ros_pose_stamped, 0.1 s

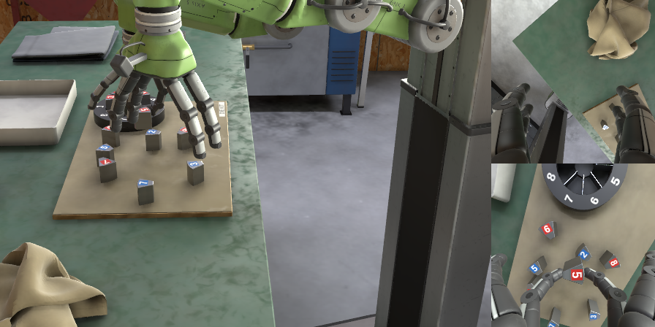R 516 -225 114, 2 -10 -100, -99 -13 -1, 126, tips 18 -98 131, 18 104 128, -18 23 147, -18 -23 147. L 564 300 301, 0 0 -100, 64 -77 0, 126, tips 18 74 147, 18 -74 147, -18 -74 147, -18 74 147. Base. Camera 737 1212 739, -27 -84 -47, -95 30 1
right_pose: {position: {x: 0.5158, y: -0.2254, z: 0.1136}, orientation: {x: 0.752, y: -0.657, z: 0.039, w: 0.031}}
right_gripper: {position: 0.1261}
right_thumb: {thumb_x: 0.0184, thumb_y: -0.0981, thumb_z: 0.1307}
right_index: {index_x: 0.0184, index_y: 0.1036, index_z: 0.1281}
right_middle: {middle_x: -0.0184, middle_y: 0.0228, middle_z: 0.1475}
right_ring: {ring_x: -0.0184, ring_y: -0.0227, ring_z: 0.1474}
left_pose: {position: {x: 0.5642, y: 0.3003, z: 0.3010}, orientation: {x: 0.941, y: 0.337, z: -0.001, w: 0.000}}
left_gripper: {position: 0.1261}
left_thumb: {thumb_x: 0.0184, thumb_y: 0.0740, thumb_z: 0.1466}
left_index: {index_x: 0.0184, index_y: -0.0741, index_z: 0.1465}
left_middle: {middle_x: -0.0184, middle_y: -0.0741, middle_z: 0.1465}
left_ring: {ring_x: -0.0184, ring_y: 0.0741, ring_z: 0.1465}
base: {forward: 0.0000, left: 0.0000, turn_left: 0.000}

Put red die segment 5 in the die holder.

right_pose: {position: {x: 0.4988, y: -0.2970, z: 0.1128}, orientation: {x: 0.673, y: -0.738, z: 0.035, w: 0.035}}
right_thumb: {thumb_x: 0.0184, thumb_y: -0.0982, thumb_z: 0.1306}
right_index: {index_x: 0.0184, index_y: 0.1040, index_z: 0.1285}
right_middle: {middle_x: -0.0184, middle_y: 0.0049, middle_z: 0.1415}
right_ring: {ring_x: -0.0184, ring_y: -0.0049, ring_z: 0.1415}
left_pose: {position: {x: 0.5645, y: 0.3003, z: 0.3009}, orientation: {x: 0.941, y: 0.337, z: -0.001, w: 0.000}}
